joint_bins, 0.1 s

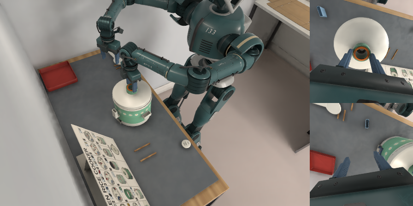R joints 95 44 -91 92 93 -92 16, 503 -219 228, 1 0 -100, -54 84 0, 71. L joints 98 10 -96 77 99 -88 66, 493 1 229, -1 1 -100, 0 100 1, 52. Torso joints 449. Base. Camera 806 659 1046, -35 -50 -79, -86 52 5

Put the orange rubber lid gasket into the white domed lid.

128 128 128 128 128 128 128 166 128 128 128 128 128 128 128 128 128 128 128 128
